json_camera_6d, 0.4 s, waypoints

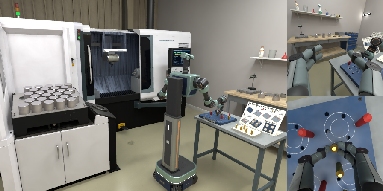R 1002 230 2592, -11 83 54, 93 -11 35, 17, tips 0 -21 145, 12 14 147, -12 13 147. L 760 -84 2772, 100 1 1, 1 26 -97, 66, tips 0 42 145, 12 -41 147, -12 -41 147. Base. Camera 926, 2 -97 -25
{"right": {"position": [1.002, 0.230, 2.592], "rotation": [-0.347, -0.544, 0.764, 0.931, -0.106, 0.348], "gripper": 0.017, "thumb": [0.000, -0.021, 0.145], "index": [0.012, 0.014, 0.147], "middle": [-0.012, 0.013, 0.147]}, "left": {"position": [0.760, -0.084, 2.772], "rotation": [0.012, -0.965, -0.262, 0.009, 0.262, -0.965], "gripper": 0.066, "thumb": [0.000, 0.042, 0.145], "index": [0.012, -0.041, 0.147], "middle": [-0.012, -0.041, 0.147]}, "base": [0.000, 0.000, 0.000]}

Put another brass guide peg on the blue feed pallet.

{"right": {"position": [1.001, 0.230, 2.593], "rotation": [-0.347, -0.544, 0.764, 0.931, -0.106, 0.348], "gripper": 0.039, "thumb": [0.000, -0.029, 0.145], "index": [0.012, 0.027, 0.147], "middle": [-0.012, 0.027, 0.147]}, "left": {"position": [0.760, -0.085, 2.772], "rotation": [0.012, -0.965, -0.263, 0.009, 0.263, -0.965], "gripper": 0.067, "thumb": [0.000, 0.043, 0.145], "index": [0.012, -0.041, 0.146], "middle": [-0.012, -0.041, 0.146]}, "base": [0.000, 0.000, 0.000]}
